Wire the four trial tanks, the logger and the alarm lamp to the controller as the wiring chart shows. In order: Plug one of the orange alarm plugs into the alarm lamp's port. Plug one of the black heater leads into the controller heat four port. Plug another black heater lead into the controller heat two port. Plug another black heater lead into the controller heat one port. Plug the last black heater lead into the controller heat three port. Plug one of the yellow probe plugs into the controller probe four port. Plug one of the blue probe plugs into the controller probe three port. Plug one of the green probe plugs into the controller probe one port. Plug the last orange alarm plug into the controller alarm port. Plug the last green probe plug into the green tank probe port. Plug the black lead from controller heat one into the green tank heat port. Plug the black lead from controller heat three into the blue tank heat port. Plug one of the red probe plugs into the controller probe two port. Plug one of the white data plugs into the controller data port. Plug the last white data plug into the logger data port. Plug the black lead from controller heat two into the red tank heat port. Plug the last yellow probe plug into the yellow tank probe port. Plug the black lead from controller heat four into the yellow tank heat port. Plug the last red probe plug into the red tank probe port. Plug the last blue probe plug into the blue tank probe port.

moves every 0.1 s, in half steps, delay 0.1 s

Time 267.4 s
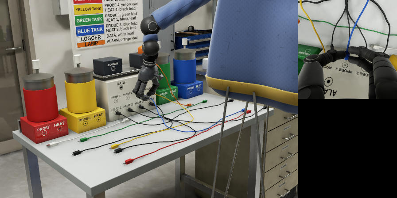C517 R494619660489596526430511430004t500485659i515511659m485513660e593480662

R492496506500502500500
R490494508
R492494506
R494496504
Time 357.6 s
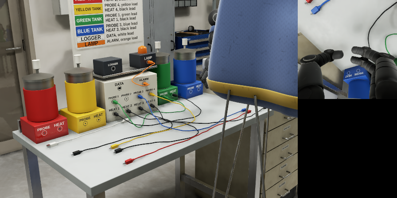C517 R585616688503598522401505489019t500478659i515520660m485520660e677481650

R582502484498534502500
R580502486498532502500
R580500484498532500500
R580500484500532500500
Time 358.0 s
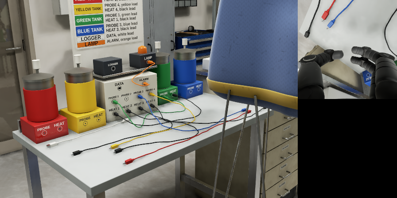C517 R603617685506598519401504514019t500478659i515520660m485520660e690483642

R578500482500530502500
R578502482498528502500
R582504480498526500500e553510457
R588510478500522500500
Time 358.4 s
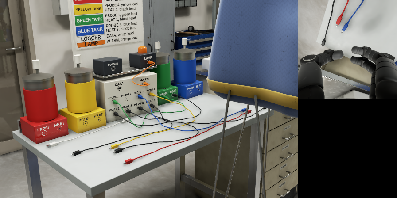C517 R620618681509598517407503536019t500478659i515520660m485520660e702483634

R590514480500518500500e559512445
R586518482500516500500
R574524485498518500500
R558528485498518500500
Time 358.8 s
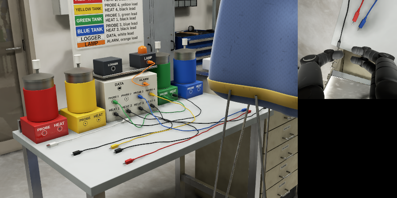C517 R639621678511598515413502549019t500478659i515520660m485520660e715486623

R532526491500516500500
R514528496500512500500
R504530496500510500500
R502532492500508502500e482492518
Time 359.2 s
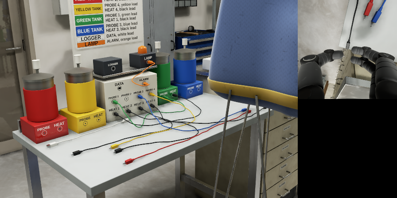C517 R647628676513598512419503559019t500478659i515520660m485520660e717486621

R500526492500506502500
R498516494
R498508496502502500500
hold
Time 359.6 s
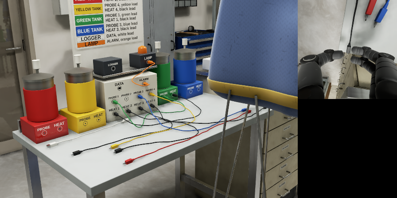C517 R647634675513599511422503563019t500478659i515520660m485520660e714485624

hold
hold
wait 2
R498496498
hold
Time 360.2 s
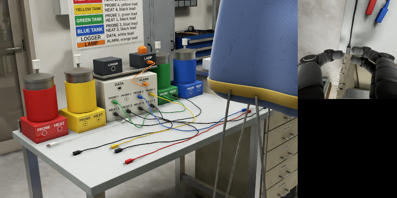C517 R647635675513598512423502563019t500478659i515520660m485520660e713485624

hold
R500496498
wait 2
R500502498
R500506498500498500500
R498510500500494500500
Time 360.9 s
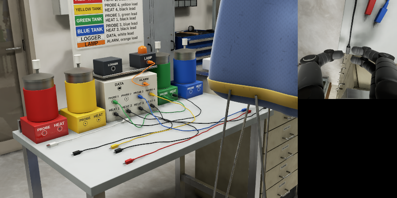C517 R647635676513598512423502563019t500478659i515520660m485520660e713484625

R496514500500492502500
R498516498500492502500
R500516498500494500500
R500514498
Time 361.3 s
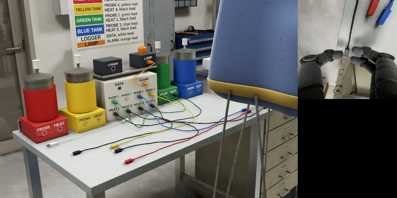C517 R646639676512599512419502559019t500478659i515520660m485520660e711484626

R498512498
R498508498
R500504498
hold
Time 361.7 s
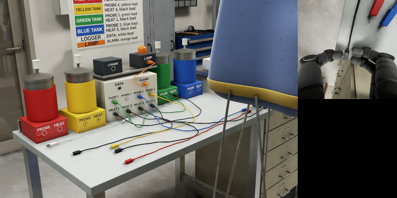C517 R646642676512599512419503558019t500478659i515520660m485520660e709485628

R502500496
hold
hold
R500496498
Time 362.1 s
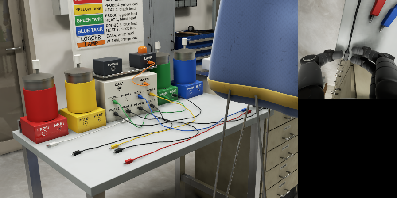C517 R646643676512599512419502558019t500478659i515520660m485520660e709485628

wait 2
R500498498
R502498500
R502500500
R502500500
hold
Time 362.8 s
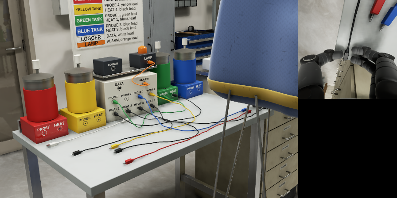C517 R646643677512599512419502558019t500478659i515519659m485520660e708485629

R502498498i500501501
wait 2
Rt500504500i500497501m500496500
Rt500505500i500496501
Rt500505500m500495500
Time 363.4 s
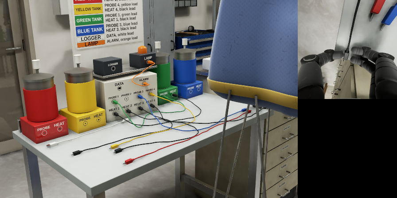C517 R647643677512599512419502558015t500480659i515518659m485518660e708485629

Rt500504500i500496501m500495500
Rt500503500i500496501m500495500
Rt500498500i500499501m500501500
Rt500502499i500498500m500498499
